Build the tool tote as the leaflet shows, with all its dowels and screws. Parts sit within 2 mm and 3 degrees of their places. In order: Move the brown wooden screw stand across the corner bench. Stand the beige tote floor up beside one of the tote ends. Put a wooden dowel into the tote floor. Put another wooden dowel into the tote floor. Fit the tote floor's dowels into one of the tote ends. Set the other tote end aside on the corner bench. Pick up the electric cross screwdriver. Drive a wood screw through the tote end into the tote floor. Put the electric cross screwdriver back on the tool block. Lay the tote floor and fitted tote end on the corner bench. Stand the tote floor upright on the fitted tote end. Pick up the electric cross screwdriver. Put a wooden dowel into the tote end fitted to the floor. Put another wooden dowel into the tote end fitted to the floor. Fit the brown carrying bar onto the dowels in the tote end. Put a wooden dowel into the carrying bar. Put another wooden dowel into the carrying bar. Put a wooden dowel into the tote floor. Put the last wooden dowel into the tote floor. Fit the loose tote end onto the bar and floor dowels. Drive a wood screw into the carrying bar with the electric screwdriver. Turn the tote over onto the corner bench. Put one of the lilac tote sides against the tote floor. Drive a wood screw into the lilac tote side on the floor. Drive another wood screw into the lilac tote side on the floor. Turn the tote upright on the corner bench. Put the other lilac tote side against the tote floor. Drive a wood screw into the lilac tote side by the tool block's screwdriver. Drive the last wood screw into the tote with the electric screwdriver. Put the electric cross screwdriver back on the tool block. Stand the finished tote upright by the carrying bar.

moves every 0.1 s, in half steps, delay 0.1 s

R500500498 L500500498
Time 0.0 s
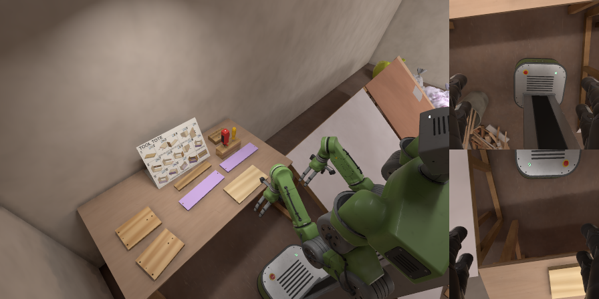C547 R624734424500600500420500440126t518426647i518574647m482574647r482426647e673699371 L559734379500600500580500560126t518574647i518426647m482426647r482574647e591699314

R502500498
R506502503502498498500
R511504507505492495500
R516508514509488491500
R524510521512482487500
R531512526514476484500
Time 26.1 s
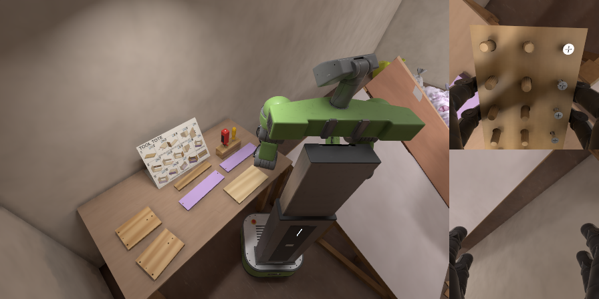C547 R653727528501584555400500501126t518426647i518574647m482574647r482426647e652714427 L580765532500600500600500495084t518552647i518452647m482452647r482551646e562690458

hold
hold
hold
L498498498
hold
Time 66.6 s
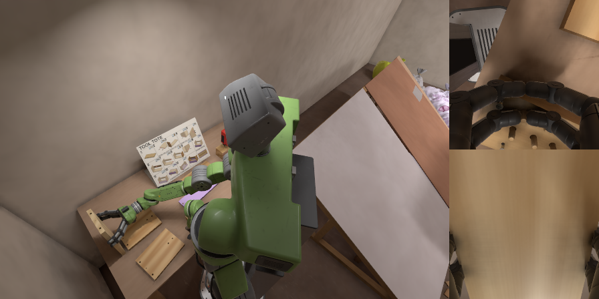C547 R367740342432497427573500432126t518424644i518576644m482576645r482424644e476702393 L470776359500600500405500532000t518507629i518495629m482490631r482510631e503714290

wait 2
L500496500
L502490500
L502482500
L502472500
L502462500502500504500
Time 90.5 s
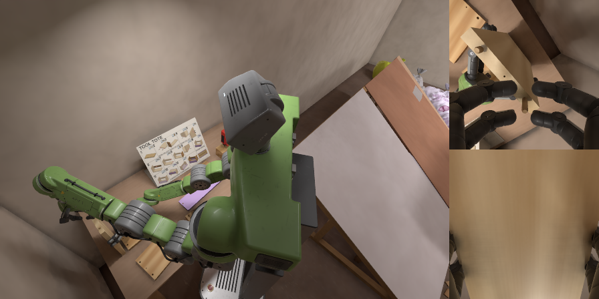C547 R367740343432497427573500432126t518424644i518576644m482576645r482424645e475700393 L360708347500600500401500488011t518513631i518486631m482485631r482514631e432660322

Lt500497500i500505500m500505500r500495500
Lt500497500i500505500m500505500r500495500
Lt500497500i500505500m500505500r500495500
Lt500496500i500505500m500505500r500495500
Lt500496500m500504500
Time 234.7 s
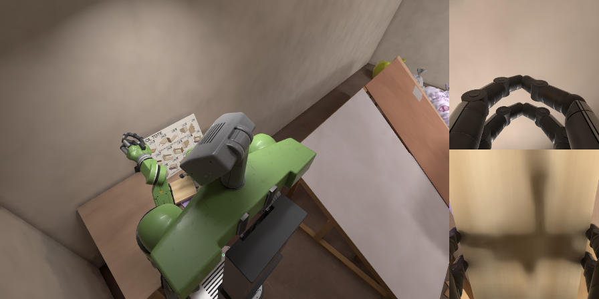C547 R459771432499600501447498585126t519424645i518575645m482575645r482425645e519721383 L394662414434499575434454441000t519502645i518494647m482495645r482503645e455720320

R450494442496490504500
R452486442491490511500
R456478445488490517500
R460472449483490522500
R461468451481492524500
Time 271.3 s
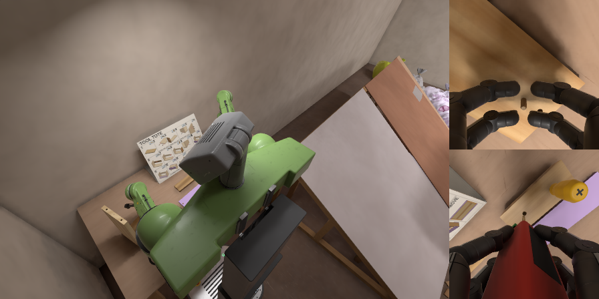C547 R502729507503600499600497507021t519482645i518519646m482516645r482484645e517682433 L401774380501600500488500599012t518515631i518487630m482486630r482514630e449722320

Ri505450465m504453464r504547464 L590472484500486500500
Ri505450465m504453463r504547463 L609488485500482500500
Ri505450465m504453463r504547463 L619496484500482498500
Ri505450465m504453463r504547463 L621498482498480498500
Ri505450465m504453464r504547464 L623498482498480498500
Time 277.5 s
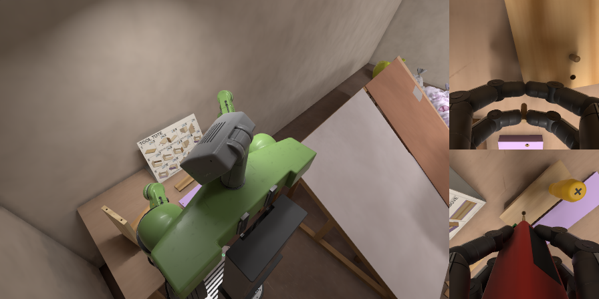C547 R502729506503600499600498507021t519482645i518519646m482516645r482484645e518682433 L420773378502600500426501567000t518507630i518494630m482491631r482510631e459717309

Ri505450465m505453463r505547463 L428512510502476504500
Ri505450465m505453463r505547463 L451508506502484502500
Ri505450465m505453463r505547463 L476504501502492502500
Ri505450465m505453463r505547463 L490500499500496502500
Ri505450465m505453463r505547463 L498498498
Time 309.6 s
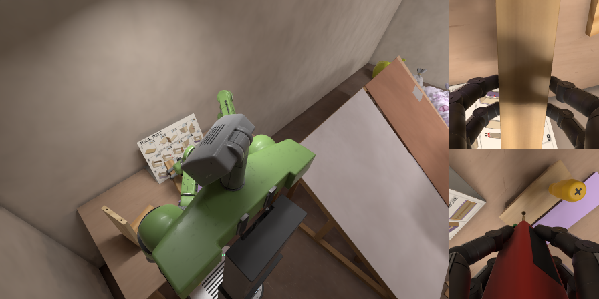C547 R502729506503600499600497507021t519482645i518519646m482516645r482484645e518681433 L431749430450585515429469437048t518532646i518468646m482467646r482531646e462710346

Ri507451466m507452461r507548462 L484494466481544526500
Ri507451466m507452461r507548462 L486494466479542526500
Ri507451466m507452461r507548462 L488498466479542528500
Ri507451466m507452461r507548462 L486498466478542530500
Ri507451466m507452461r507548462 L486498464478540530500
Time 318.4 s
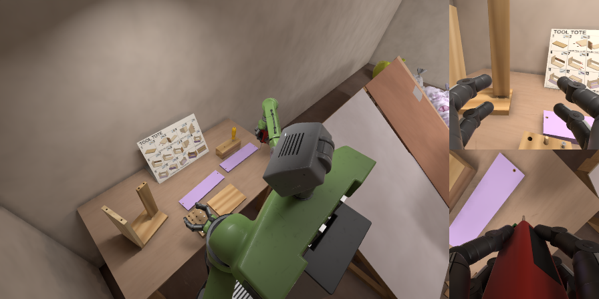C547 R564728493501600504600499494021t519482645i518519646m482516645r482484645e569686417 L464747370414499551551499586075t518546647i518455647m482454647r482546646e496721269

R490498501i508451466m507452461r507548462
Ri508451466m507452461r507548462
Ri508451466m507452461r507548462
Ri508451466m507452461r507548462
Ri508451466m507452461r507548462
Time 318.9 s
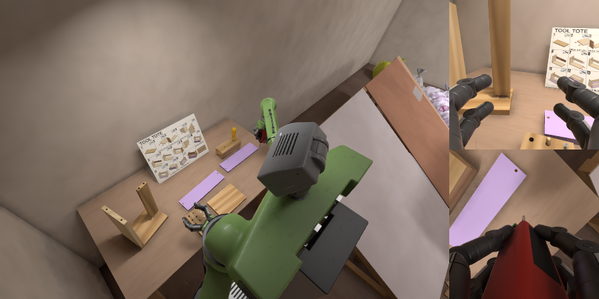C547 R562729494502600503600498494021t519482645i518519646m482516645r482484645e569686417 L462748371414500551551499586075t518546647i518455647m482454647r482546646e496721269

Ri508451466m507452461r507548462
Ri508451466m507452461r507548462
Ri508451466m507452461r507548462
Ri508451466m507452461r507548462 Lt500502500i500498500m500498500r500502500
Ri508451466m507452461r507548462 L500500500506498497500t500508500i500492500m500493500r500508500
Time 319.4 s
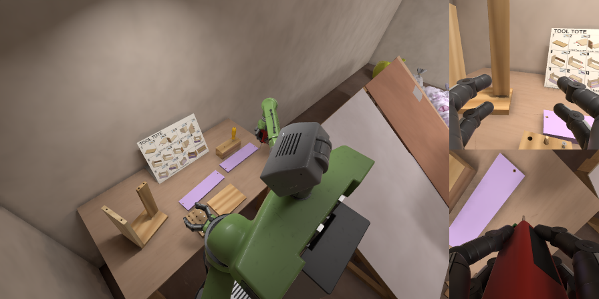C547 R563729494502600503600498494021t519482645i518519646m482516645r482484645e569686418 L463748371414500551551499586075t518546647i518455647m482454647r482546646e496721269

Ri508451466m507452461r507548462 L498500504513494491500t500512500i500488500m500488500r500512500
Ri508451466m507452461r507548462 L490502513526488483500
Ri508451466m507452461r507548462 L485504522539482474500
Ri508451466m507452461r507548462 L483506528550478470500
Ri508451466m507452461r507548462 L480504532556476466500
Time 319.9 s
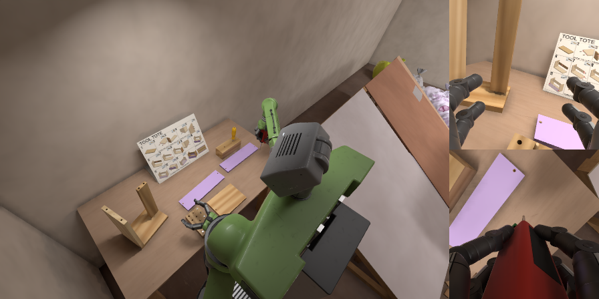C547 R563728494502600504600498494021t519482645i518519646m482516645r482484645e569686417 L461748373410501544543478588098t518557647i518443647m482443647r482557646e498724274

Ri508451466m507452461r507548462 L480500536558476467500i500499500
Ri508451466m507452461r507548462 L480498536558476469500
Ri508451466m507452461r507548462 L478496536558474471500
Ri508451466m507452461r507548462 L478494536558474473500
Ri508451466m507452461r507548462 L475490537557474475500
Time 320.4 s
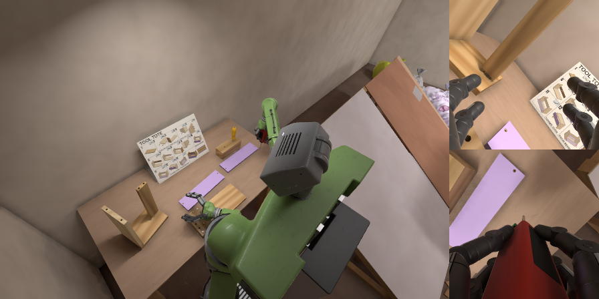C547 R563729494502600504600498494021t519482645i518519646m482516645r482484645e569686417 L456749382404508528516432572099t518558647i518442647m482442647r482557646e504730291

Ri508451466m507452461r507548462 L475488537557474476500
Ri508451466m507452461r507548462 L475484537559472479500
Ri508451466m507452461r507548462 L473482537559472479500
Ri508451466m507452461r507548462 L472478537559472481500
Rt497535479i508451466m507452461r507548462 L470476537558472483500
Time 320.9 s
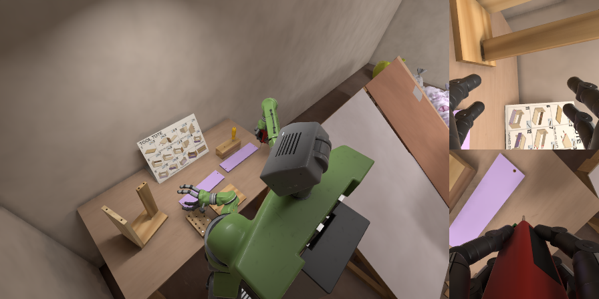C547 R563729494502600504600498494021t519482645i518519646m482516645r482484645e569686417 L448746393402519510484404522100t518558647i518442647m482442647r482557646e505731309

Ri508451466m507452461r507548462 L470474537558470483500
Ri508451466m507452461r507548462 L468472534560470483500
Ri508451466m507452461r507548462 L466470534560468485500
Ri508451466m507452461r507548462 L464466532558468487500
Ri508451466m507452461r507548462 L462462532558466489500
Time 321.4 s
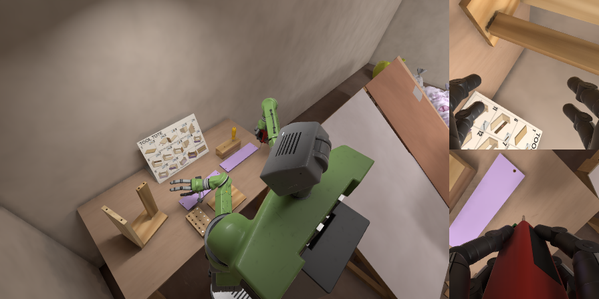C547 R563729494502600504600498494021t519482645i518519646m482516645r482484645e569686417 L440740402405531497472411464100t518558647i518442647m482442647r482557646e503727327

Ri508451466m507452461r507548462 L460462530558466489500
Ri508451466m507452461r507548462 L461460528557464491500
Ri508451466m507452461r507548462 L459456525557464491500
Ri508451466m507452461r507548462 L457454521557464493500
Ri508451466m507452461r507548462 L455454519557464493500
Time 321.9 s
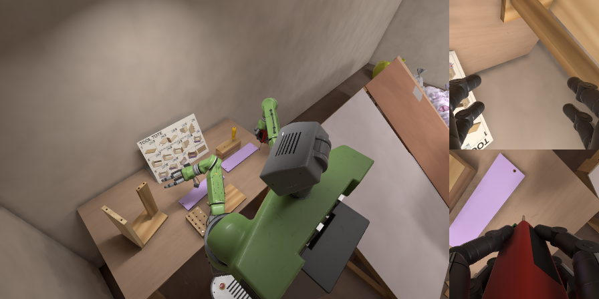C547 R563729494502600504600498494021t519482645i518519646m482516645r482484645e569686417 L430731410411544487485444418100t518558647i518442647m482442647r482557646e498719344

Ri508451466m507452461r507548462 L454454515557462493500
Ri508451466m507452461r507548462 L454452513555460492500
Ri508451466m507452461r507548462 L452452511553460494500
Ri508451466m507452461r507548462 L453452509553460494500
Ri508451466m507452461r507548462e500496504 L453454503553458494500e458458533
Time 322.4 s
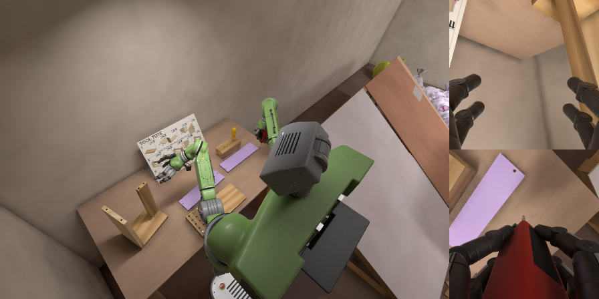C547 R563729494502600504600498494021t519482645i518519646m482516645r482484645e569686417 L418720415420557482516490402100t518558647i518442647m482442647r482557646e489707355

Ri508451466m507452461r507548462 L452456498553456494500
Ri508451466m507452461r507548462 L452458494551456494500
Ri508451466m507452461r507548462 L453460490549454494500
Ri508451466m507452461r507548462 L453464486547454493500
Ri508451466m507452461r507548462 L453468484547452493500
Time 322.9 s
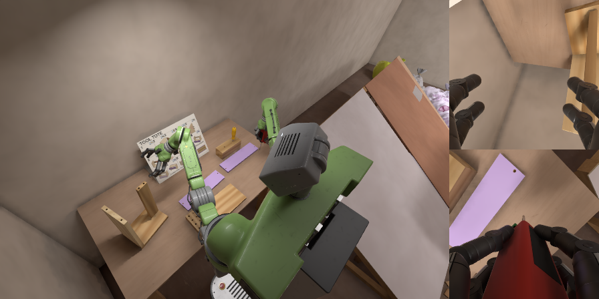C547 R563728494502600504600498494021t519482645i518519646m482516645r482484645e570686417 L407710415429568481549528417100t518558647i518442647m482442647r482557646e478695361

Ri508451466m507452461r507548462 L458474481547450491500
Ri508451466m507452461r507548462 L460480479545450491500
Ri508451466m507452461r507548462 L462488477541450491500
Ri508451466m507452461r507548462 L465494476540450489500
Ri508451466m507452461r507548462 L469502472538450486500
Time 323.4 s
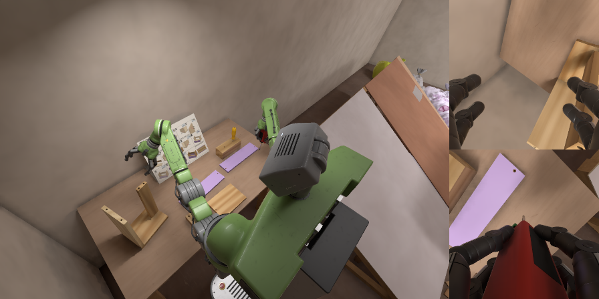C547 R563729494502600503600498494021t519482645i518519646m482516645r482484645e570686417 L396704412443580482579549463100t518558647i518442647m482442647r482557646e467683361

Ri508451466m507452461r507548462 L473508469536448486500
Ri508451466m507452461r507548462 L478516467532446484500
Ri508451466m507452461r507548462 L480524465532444482500
Ri508451466m507452461r507548462e498496504 L484532462531442479500e465488476
Ri508451466m507452461r507548462 L487538460529442479500
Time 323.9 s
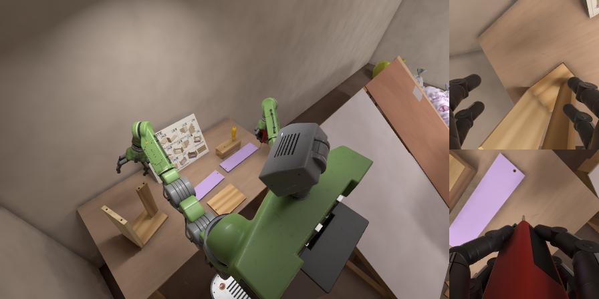C547 R563729494502600503600498494021t519482645i518519646m482516645r482484645e570686417 L389708405463592487589539525100t518558647i518442647m482442647r482557646e458676356

Ri508451466m507452461r507548462 L493542459525440477500
Ri508451466m507452461r507548462 L499546460523440475500
Ri508451466m507452461r507548462 L502546462519442474500e473496469
Ri508451466m507452461r507548462 L506544462515448474500e475504473
Ri508451466m507452461r507548462 L507532471512460479500
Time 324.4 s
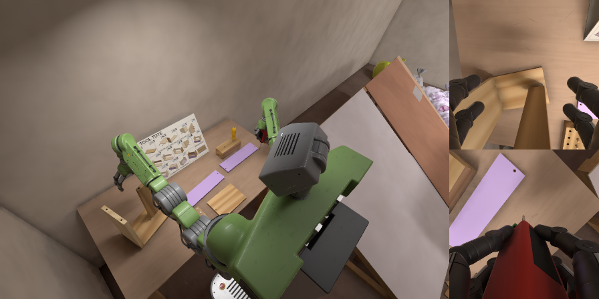C547 R563729494502600503600498494021t519482645i518519646m482516645r482484645e570686417 L388719396488599495567511573100t518558647i518442647m482442647r482557646e451674348

Ri508451466m507452461r507548462 L507520479508472487500
Ri508451466m507452461r507548462 L504510486505484493500
Ri508451466m507452461r507548462
Ri508451466m507452461r507548462
Ri508451466m507452461r507548462
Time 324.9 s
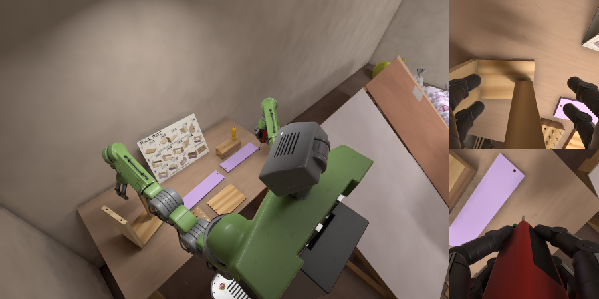C547 R563729494502600503600498494021t519482645i518519646m482516645r482484645e570685417 L389725392500600501549499587100t518558647i518442647m482442647r482557646e449675344

Ri508451466m507452461r507548462
Ri508451466m507452461r507548462
Ri508451466m507452461r507548462 L502498496
Ri508451466m507452461r507548462 L503498494
Ri508451466m507452461r507548462
Ri508451466m507452461r507548462
Ri508451466m507452461r507548462
Ri508451466m507452461r507548462
Ri508451466m507452461r507548462 L511500491
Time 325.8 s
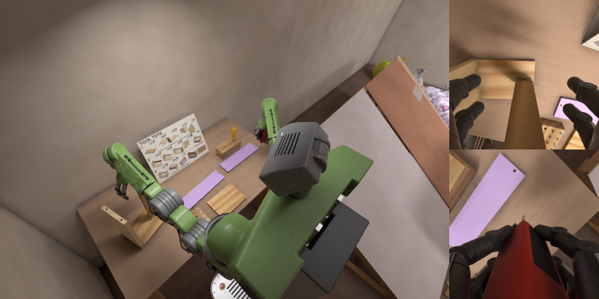C547 R563729494502600503600498494021t519482645i518519646m482516645r482484645e570685417 L389725392500600500549500587100t518558647i518442647m482442647r482557646e449675344

Ri508451466m507452461r507548462 L533502480
Ri508451466m507452461r507548462 L552504470
Ri508451466m507452461r507548462 L561504465500502500500
Ri508451466m507452461r507548462 L559506465
Ri508451466m507452461r507548462 L552512470
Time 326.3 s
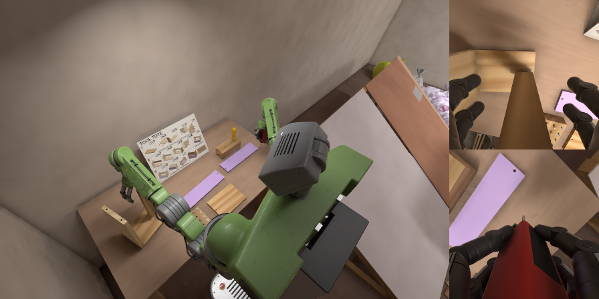C547 R563729494502600503600498494021t519482645i518519646m482516645r482484645e570685417 L398725387499600501550500587100t518558647i518442647m482442647r482557646e457680338

Ri508451466m507452461r507548462 L539518476
Ri508451466m507452461r507548462 L522524486
Ri508451466m507452461r507548462 L507528495498500498500
Ri508451466m507452461r507548462 L500530498
Ri508451466m507452461r507548462 L500536496
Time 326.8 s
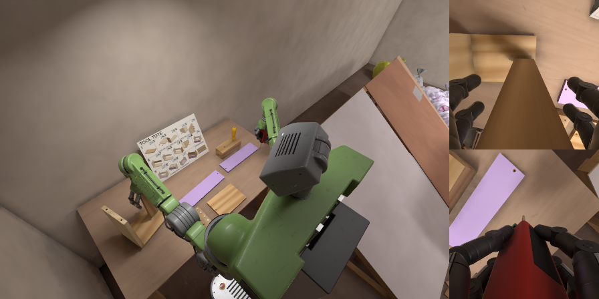C547 R563729494502600503600498494021t519482645i518519646m482516645r482484645e570685417 L406730383499600501550500587100t518558647i518442647m482442647r482557646e464685334

Ri508451466m507452461r507548462 L503546494
Ri508451466m507452461r507548462 L501556494
Ri508451466m507452461r507548462 L499566494
Ri508451466m507452461r507548462 L501574494
Ri508451466m507452461r507548462 L501584492
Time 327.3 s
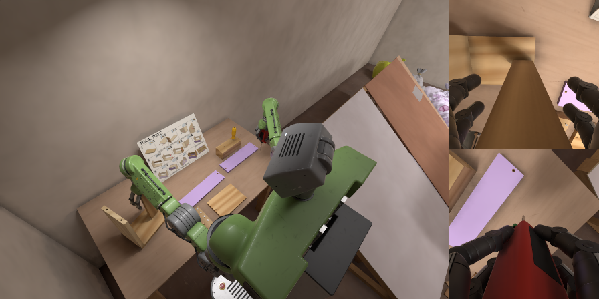C547 R564728493502600504600499494021t519482645i518519646m482516645r482484645e569685417 L406732384498600502550499587100t518558647i518442647m482442647r482557646e463686334

Ri508451466m507452461r507548462 L503592492i500500499
Ri508451466m507452461r507548462 L490506501500500498500
R488500503i508451466m507452461r507548462 L490504501
Ri508451466m507452461r507548462 L487508505
Ri508451466m507452461r507548462
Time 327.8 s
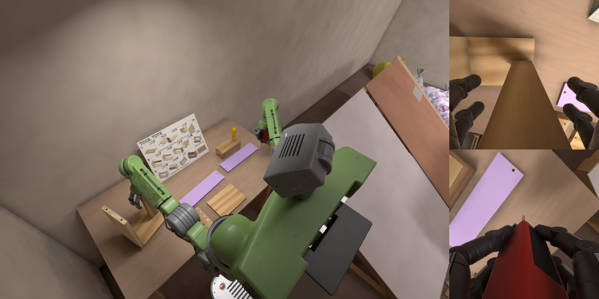C547 R563729494502600504600498494021t519482645i518519646m482516645r482484645e569686417 L405732384499600503550498587099t518558647i518442646m482442647r482557646e463686334

Ri508451466m507452461r507548462 Li500500501
Ri508451466m507452461r507548462
Ri508451466m507452461r507548462 L503506494496500498500
Ri508451466m507452461r507548462 L507506489492500497500
Ri508451466m507452461r507548462 L509514489492500497500
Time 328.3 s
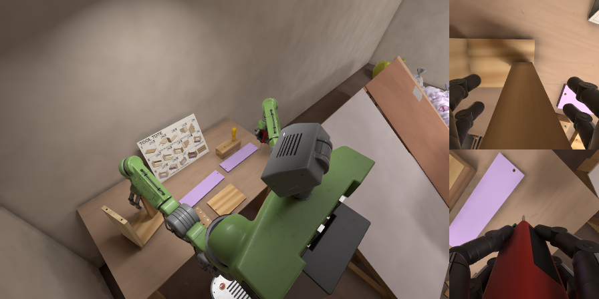C547 R563729494502600504600498494021t519482645i518519646m482516645r482484645e569686417 L405732384499600503550498586100t518558647i518442647m482442647r482557646e463686334

Ri508451466m507452461r507548462 L509526491
Ri508451466m507452461r507548462 L505536493
Ri508451466m507452461r507548462 L505548493r500501501
Ri508451466m507452461r507548462 L503558492
Ri508451466m507452461r507548462 L503570492
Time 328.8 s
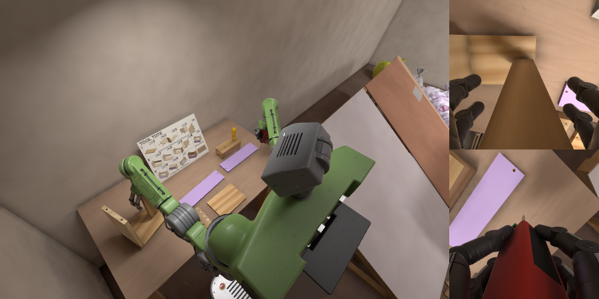C547 R563729493502600504600499494021t519482645i518519646m482516645r482484645e569686417 L406733384500600501550499587100t518558647i518442647m482442647r482558646e463686334

Ri508451466m507452461r507548462 L503582492r500499500
Rt497534480i508451466m507452461r507548462 L505592491
Ri508451466m507452461r507548462 L492506501500500498500t500501500i500499500m500499500r500500499
Ri508451466m507452461r507548462
Ri508451466m507452461r507548462
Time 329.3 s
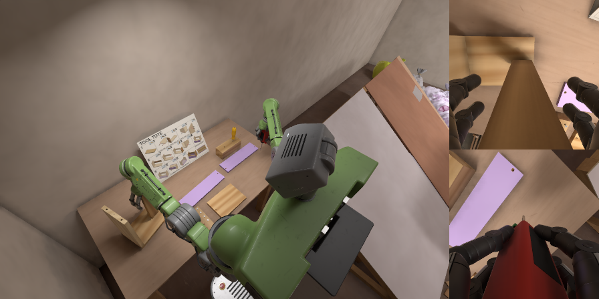C547 R564729493501600504600499494021t519482645i518519646m482516645r482484645e569686417 L406733384501600503550497587100t518558647i518442647m482442647r482558647e462685334

Ri508451467m507452461r507548462
Ri508451467m507452461r507548462 L507508493498500502500
Ri508451466m507452461r507548462 L505506493
Ri508451466m507452461r507548462 L503504494496500500500
Ri508451466m507452461r507548462 L501500494496500500500
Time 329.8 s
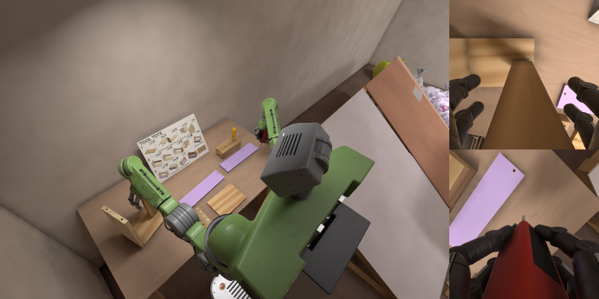C547 R563729494502600504600498494021t519482645i518519646m482516645r482484645e570686417 L405733384499600504550497586101t518558647i518442647m482442647r482558646e463685334

Ri508451467m507452461r507548462 L496492498494500501500r500500501
Ri508451467m507452461r507548462 L483486504
Ri508451466m507452461r507548462 L466482514
Ri508451466m507452461r507548462 L451484522498498500500
Ri508451466m507452461r507548462 L444488528
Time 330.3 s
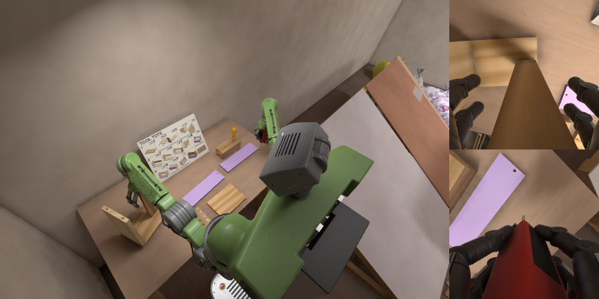C547 R563729494502600504600498494021t519482645i518519646m482516645r482484645e570686417 L402731386499600500550500586101t518559647i518442647m482442647r482559647e460682337

Ri508451467m507452461r507548462 L449490524
Ri508451467m507452461r507548462 L464492516
Ri508451466m507452461r507548462 L479494508r500500499
Ri508451466m507452461r507548462 L492496501
Ri508451466m507452461r507548462 L498496498
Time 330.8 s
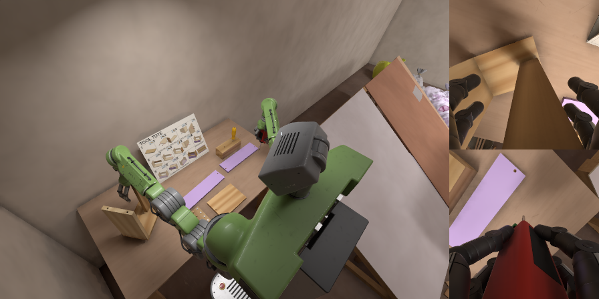C547 R563729494502600503600498494021t519482645i518519646m482516645r482484645e570686417 L391729392500600499549501587101t518559647i518442647m482442647r482558647e451675343

Ri508451467m507452461r507548462
Ri508451467m507452461r507548462
Ri508451467m507452461r507548462
Ri508451466m507452461r507548462
Ri508451466m507452461r507548462 L500500496
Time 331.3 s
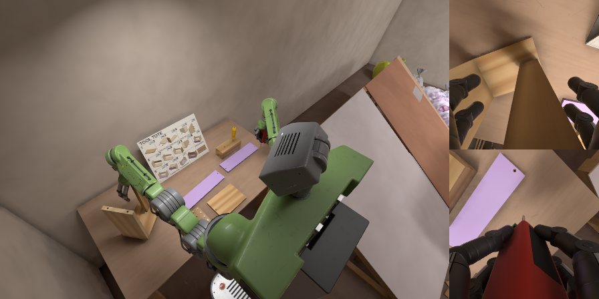C547 R563729494502600503600498494021t519482645i518519646m482516645r482484645e570686417 L390729392499600499549501587101t518559647i518442647m482442647r482559646e450675343

Ri508451467m507452461r507548462 L500502498
Ri508451467m507452461r507548462
Ri508451467m507452461r507548462
Ri508451466m507452461r507548462 L500500496
Ri508451466m507452461r507548462
Ri508451467m507452461r507548462 Lt500502500i500498500m500498500r500501501
Ri508451467m507452461r507548462 Lt500506500i500494500m500494500r500506501
Ri508451467m507452461r507548462 Lt500511500i500489500m500488500r500511501
Ri508451466m507452461r507548462 Lt500512500i500487500m500487500r500513500
